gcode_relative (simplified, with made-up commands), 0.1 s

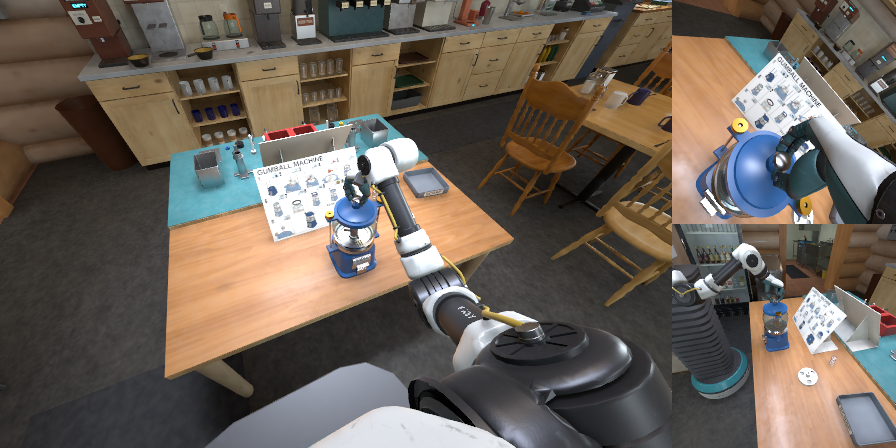R 553 -335 314, -1 -1 -100, 96 27 -1, 23, tips 15 28 123, 24 67 125, 6 66 124, -10 42 56, -22 41 51. Base. Head -25 48. Camera 63 -40 838, 61 -28 -74, -42 -91 0

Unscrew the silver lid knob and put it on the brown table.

G91 G1 X0.6 Y0.0 Z-0.1 A-0.1 B-0.1 C11.2 S7.9
M100 (thumb) 0.6 5.2 -2.5
M100 (index) -0.2 -3.3 -1.6
M100 (middle) -0.1 -2.4 -1.0
